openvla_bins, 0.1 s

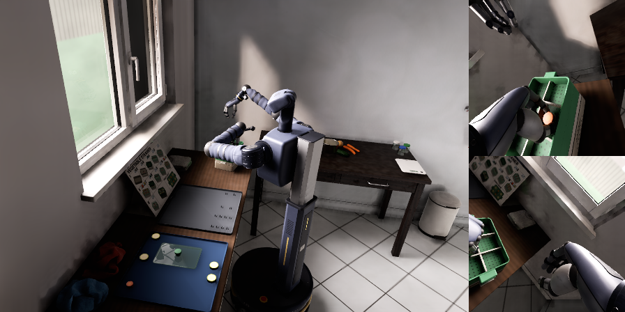R -28 -288 2391, -5 89 45, -99 2 -16, 14, tips 15 32 125, 21 61 125, 4 61 126, -12 62 122, -28 63 109. L 0 -56 2279, -5 89 45, 40 43 -81, 12, tips 15 -29 124, 15 -65 125, 6 -45 63, -10 -43 56, -22 -42 51. Base. Camera 1119, 5 -89 -45

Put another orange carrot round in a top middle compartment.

128 128 128 128 128 128 35 128 128 128 128 128 128 128 128 128 128 128 128 128 128 128 128 129 128 128 128 128 0 128 128 128 128 127 128 128 128 128 128 128 128 129 129 129 128 128 128
